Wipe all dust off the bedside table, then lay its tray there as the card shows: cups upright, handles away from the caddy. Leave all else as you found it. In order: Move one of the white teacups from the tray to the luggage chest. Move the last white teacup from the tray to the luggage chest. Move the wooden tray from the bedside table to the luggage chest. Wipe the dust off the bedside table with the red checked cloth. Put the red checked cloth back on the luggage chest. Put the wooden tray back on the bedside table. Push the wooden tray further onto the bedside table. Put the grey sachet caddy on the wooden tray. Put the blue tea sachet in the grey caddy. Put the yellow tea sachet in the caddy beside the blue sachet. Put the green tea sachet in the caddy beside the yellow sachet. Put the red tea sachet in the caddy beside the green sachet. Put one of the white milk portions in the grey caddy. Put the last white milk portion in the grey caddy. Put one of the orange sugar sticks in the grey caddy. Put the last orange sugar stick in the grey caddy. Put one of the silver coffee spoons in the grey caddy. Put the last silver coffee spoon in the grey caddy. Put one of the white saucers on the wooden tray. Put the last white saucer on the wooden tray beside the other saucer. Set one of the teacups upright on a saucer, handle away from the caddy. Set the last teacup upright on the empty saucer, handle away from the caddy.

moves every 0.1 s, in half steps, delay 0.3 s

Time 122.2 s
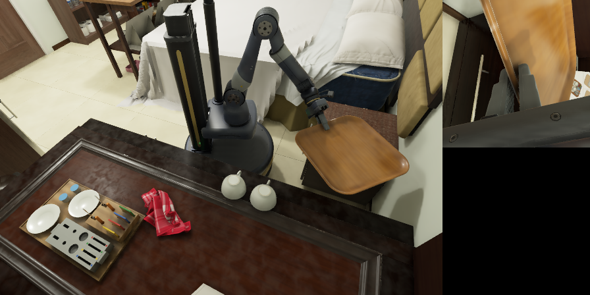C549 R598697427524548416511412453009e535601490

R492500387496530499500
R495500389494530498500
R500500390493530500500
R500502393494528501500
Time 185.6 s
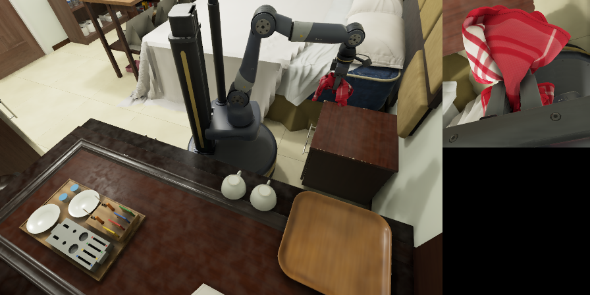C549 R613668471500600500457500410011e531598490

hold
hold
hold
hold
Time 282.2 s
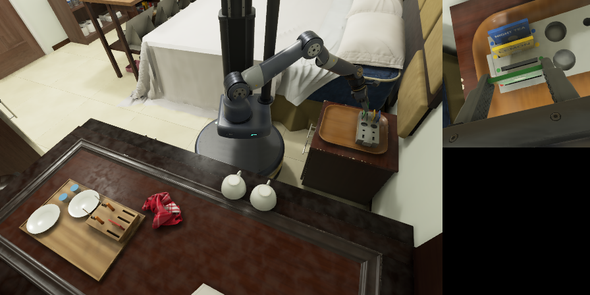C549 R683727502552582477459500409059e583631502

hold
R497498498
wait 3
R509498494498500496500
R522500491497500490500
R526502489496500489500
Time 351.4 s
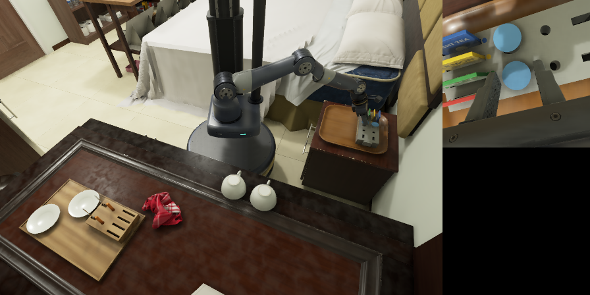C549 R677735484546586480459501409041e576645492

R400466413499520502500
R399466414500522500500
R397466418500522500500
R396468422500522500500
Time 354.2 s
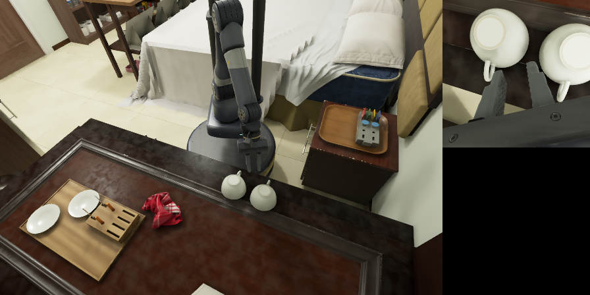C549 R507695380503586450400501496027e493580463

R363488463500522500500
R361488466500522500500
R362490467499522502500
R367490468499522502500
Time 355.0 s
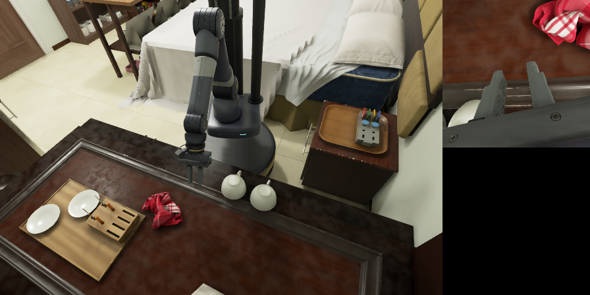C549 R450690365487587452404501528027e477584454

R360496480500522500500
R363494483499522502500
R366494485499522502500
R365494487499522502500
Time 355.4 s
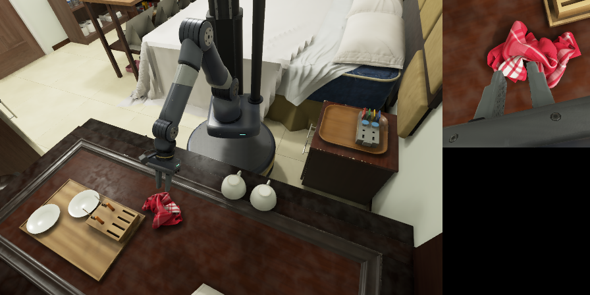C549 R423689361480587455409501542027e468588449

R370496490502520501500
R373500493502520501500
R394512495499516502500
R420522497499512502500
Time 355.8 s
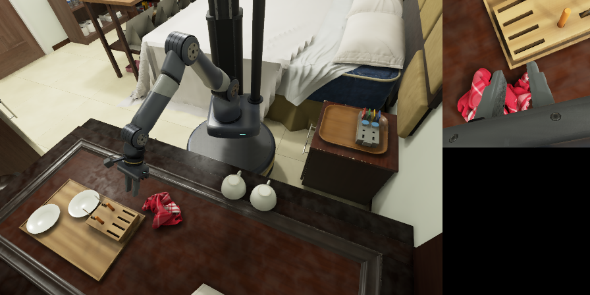C549 R391688358472587459418500557027e452598441

R453530500499508502500
R483532500
R499520502
R502506501
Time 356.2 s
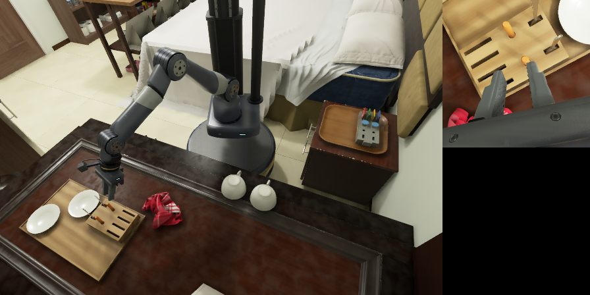C549 R373692357468587462424500565027e444606438

hold
hold
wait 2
R503498502
hold
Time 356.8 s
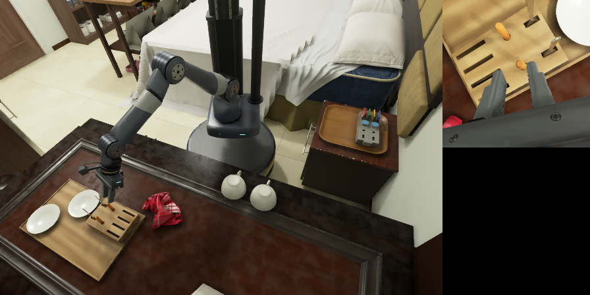C549 R372696357467587462424500565027e442609436

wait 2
R490510497
R479524492
R482538491
R488542493
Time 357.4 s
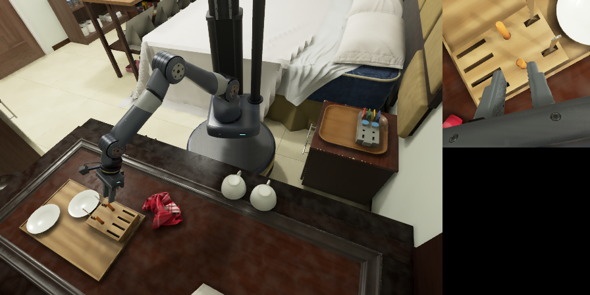C549 R372696357467587462424500565027e442608436

R494538498
R497530500
R502518501
R502508501500500500480
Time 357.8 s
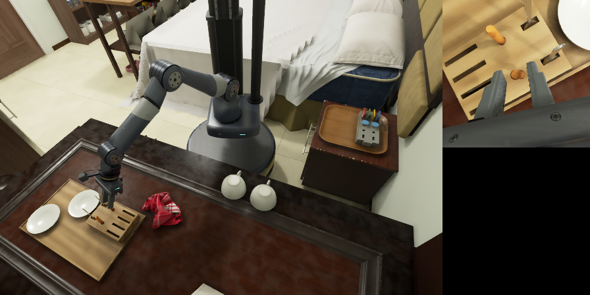C549 R369705355468587462424500565027e438615433

R502502501
hold
hold
hold
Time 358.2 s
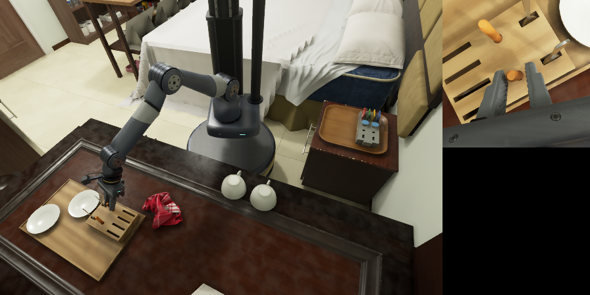C549 R369708355468587462424500565020e437616432

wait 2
R500482503
R502464501
R502448501
R502442504
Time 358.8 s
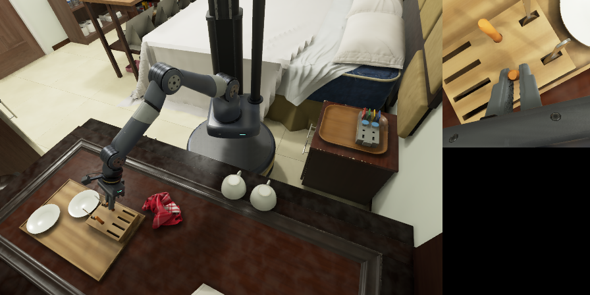C549 R369707355468587462424500565010e438616433

R504446505
R504460505
R503480502
R502492501
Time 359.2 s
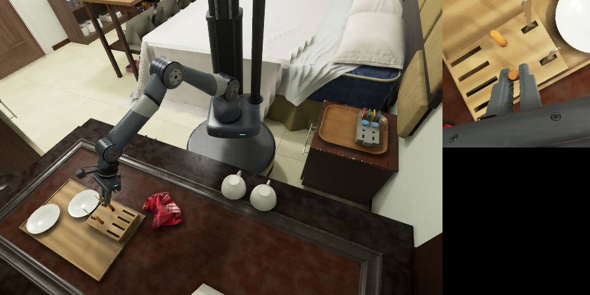C549 R369697355467587462424500565010e439612435

hold
hold
R516490505500498500500
R535482506500494500500
R558470509500490500500
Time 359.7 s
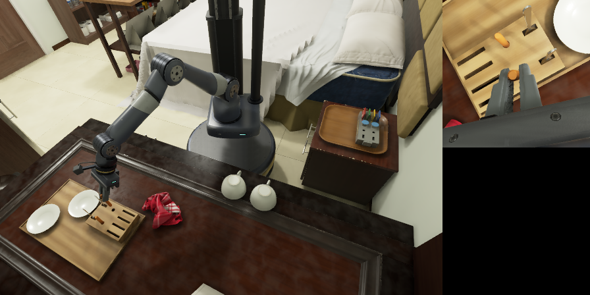C549 R369694356468587462424500565010e441610436

R578464513500486500500
R601456516500482500500
R615454516500480500500
R623454519500478500500
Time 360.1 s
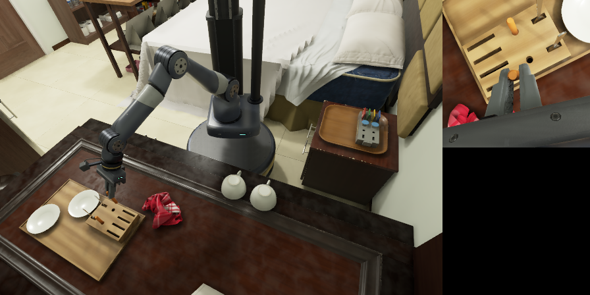C549 R378689357470587461421500561010e445605438

R625456523501476498500
R626460525501476498500
R625466526501478498500
R628470529501476498500
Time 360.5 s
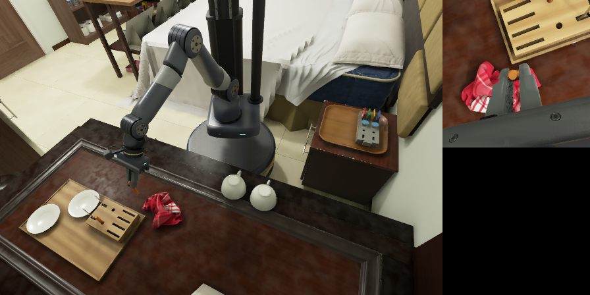C549 R403680361475586456412500548010e459592447

R628472529501476498500
R630474530498476499500
R632478531498476499500
R629486531501474498500
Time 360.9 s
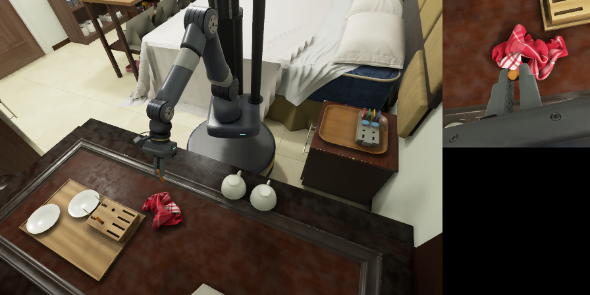C549 R431673368484587453405499532010e473582460

R626492532501474498500
R629494534501474498500
R631494535501476498500
R632498537501476498500
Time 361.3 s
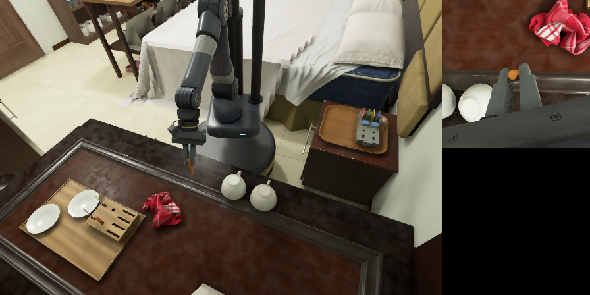C549 R458669375492587450401499514010e483578473

R634502538501474498500
R633504539500474497500
R634508541500476497500
R633510539501476498500
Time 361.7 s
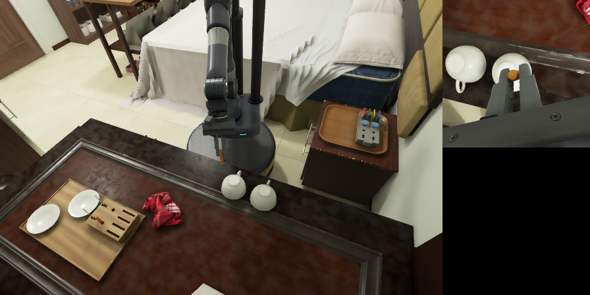C549 R487668383501587450400499496010e488577485

R630512540501474498500
R630514543501474498500
R630518543501474498500
R629522544500476497500
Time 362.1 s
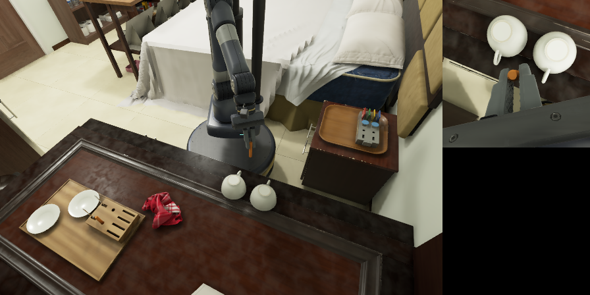C549 R518671393511587451403499476010e487577490

R630526547500476497500
R626528549501474498500
R623530549501474498500
R621532548501476498500
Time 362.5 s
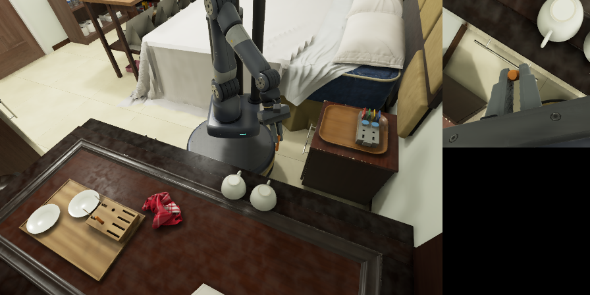C549 R545675403520586454409500459010e490577485

R622532547501476498500
R624532548501476498500
R626532549501476498500
R623532552501476498500
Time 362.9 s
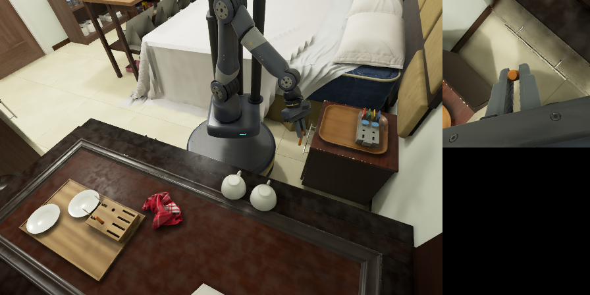C549 R568681413527587458416500446010e498578479

R624532555500474497500
R621532558500474497500
R620534560500476500500
R620536560500476500500
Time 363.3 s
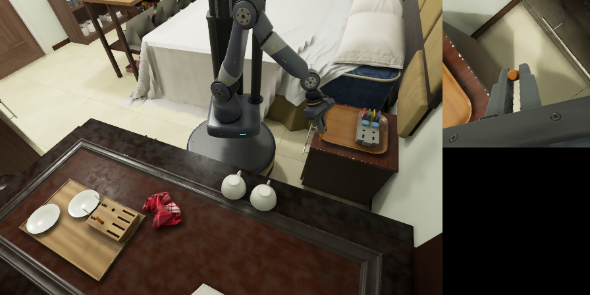C549 R597689425535587464429500430010e519583474

R618540559501476498500
R615540556501476498500
R615538556501476498500
R617538557501476498500
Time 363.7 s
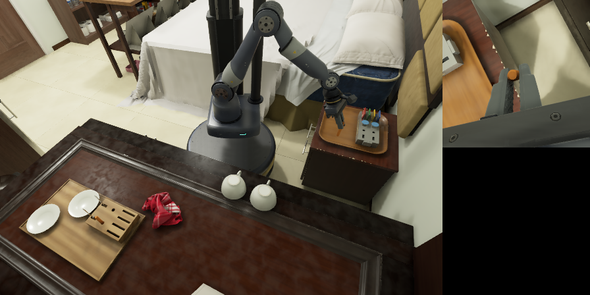C549 R620696437540587470441499420010e532589474

R616538559500476497500
R612540561500476497500
R612540564501476498500
R610540563500478500500
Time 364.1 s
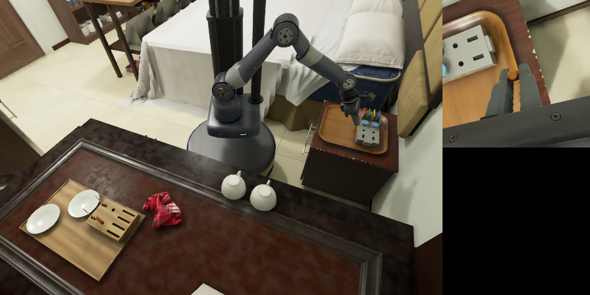C549 R647705451545587479457500410010e553605476

R606540559500478500500
R584544548501482498500
R560548537500486497500
R534546521500492497500
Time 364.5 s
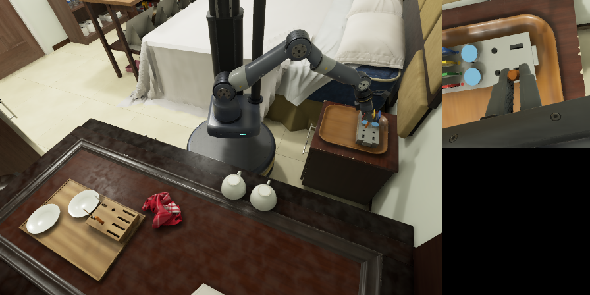C549 R670714465547587486473499404010e567624480

R512538507
R503522500
hold
hold
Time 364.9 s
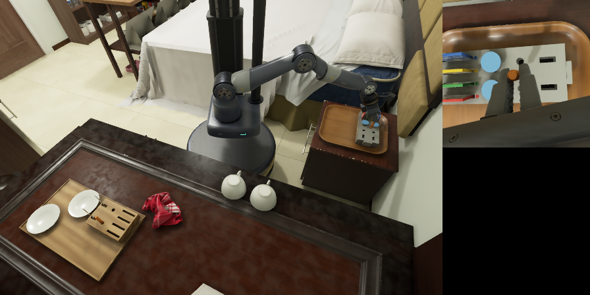C549 R679723470549587489479500402010e573637482

hold
hold
hold
R497498498
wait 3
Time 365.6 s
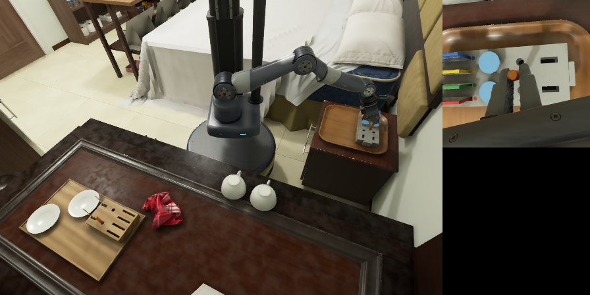C549 R679724470549587490479500402010e574637482

R511504498
R522508494
R525510494
R522506494
R512506497
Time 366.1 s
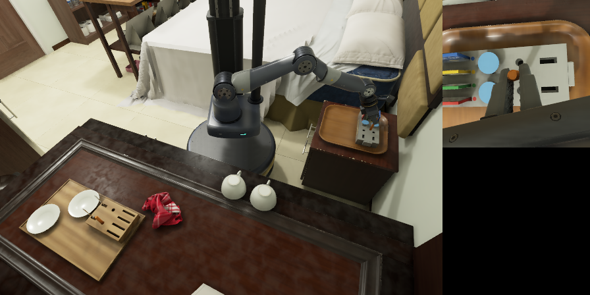C549 R680725470549587489479500402010e575641481

R506506499
R502506501
R499510502
R499510502
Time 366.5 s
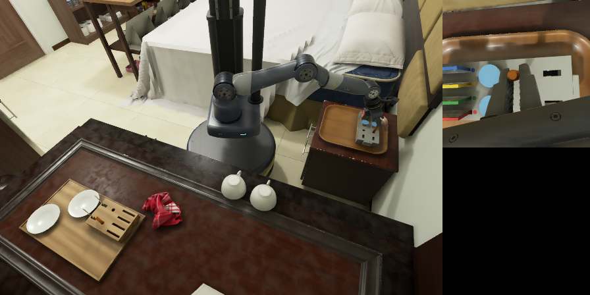C549 R684727469549587489479500402010e576646481

R499512502
hold
hold
hold
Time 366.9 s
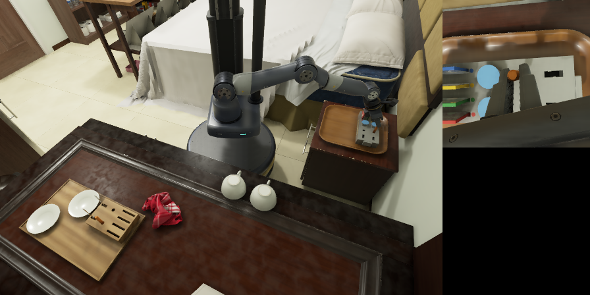C549 R685729469549587489479500402010e577648481

hold
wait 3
R500506500
R498516499
R497522500
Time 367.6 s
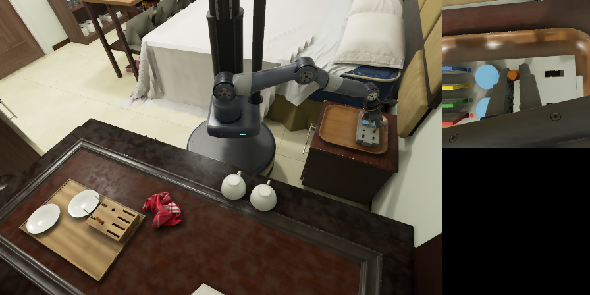C549 R685730469549587489479500402010e577649481

R497520500
R498514499
R498506499501500498512
R500500500
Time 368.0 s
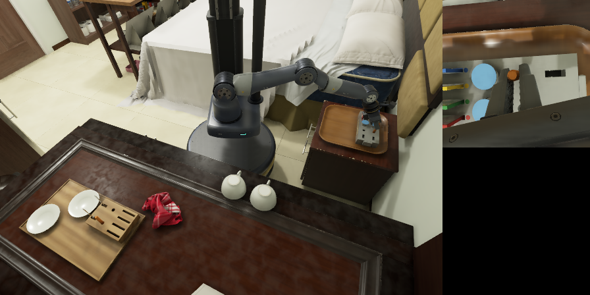C549 R684734469549587489479500402010e577651481

R500500500
hold
hold
hold
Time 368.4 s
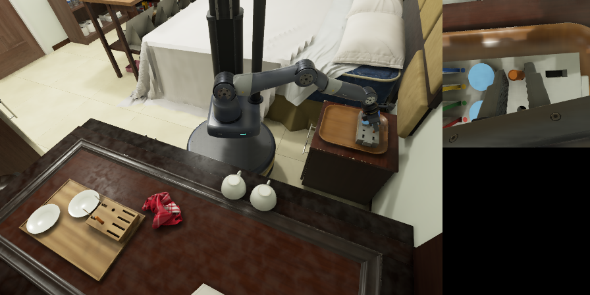C549 R685735469549586490479500402022e578652481

hold
hold
hold
R497480500
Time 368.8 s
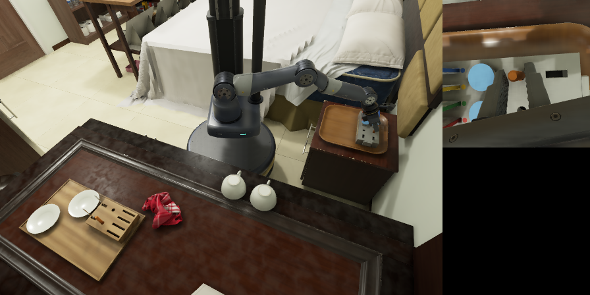C549 R685736469549586490479500402022e578652481

R497460500
R491442498498502499500
R477438490499504502500
R447444468500510500500
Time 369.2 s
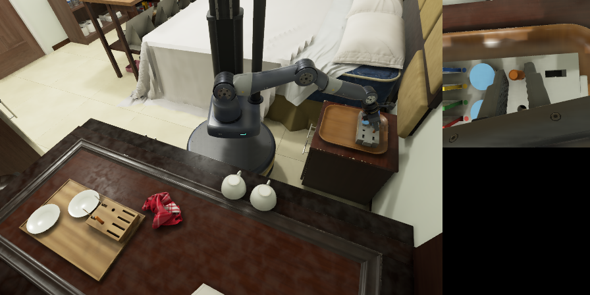C549 R685731469550586490479500402022e577649481

R414464445500518500500
R392470437500522500500
R386472435500522500500
R383472430500522500500
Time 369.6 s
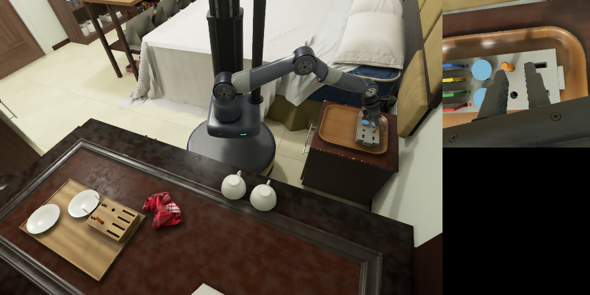C549 R676722464549586487474500404022e573637480

R384472431500522503500
R385472434500524503500
R383474433499524502500
R382476434500524500500
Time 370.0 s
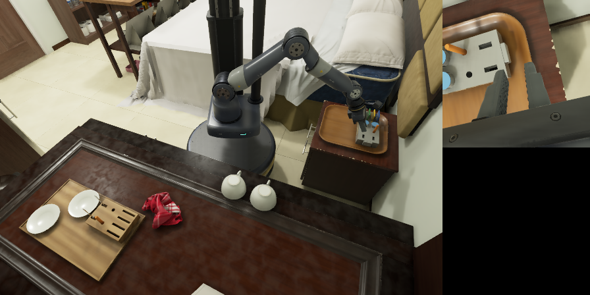C549 R649715448546586478457500410022e558611474

R378474436500524500500
R380476440499524502500
R377476441499524502500
R380478440500524500500
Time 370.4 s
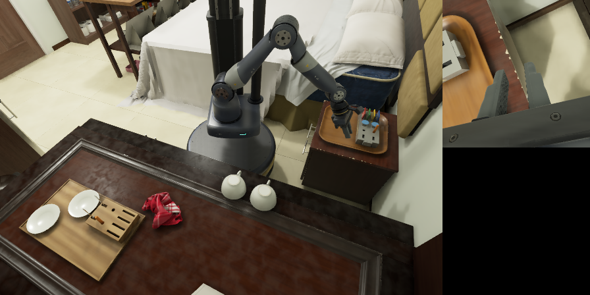C549 R627710435542586472443501418022e547601470

R378480439502524501500
R382482441500524503500
R380480440499524502506
R382478441499524502500
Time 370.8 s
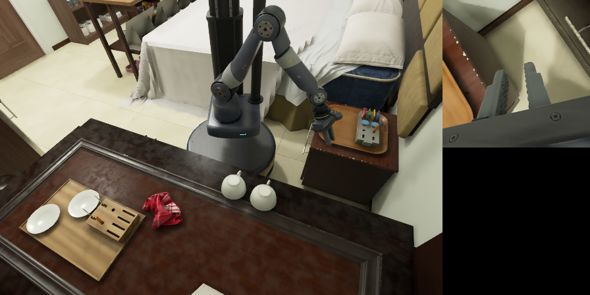C549 R598705421536586464428501430022e529589467

R382478441499524502500
R378478443500524500500
R374478445500524500500
R372480447499524502500
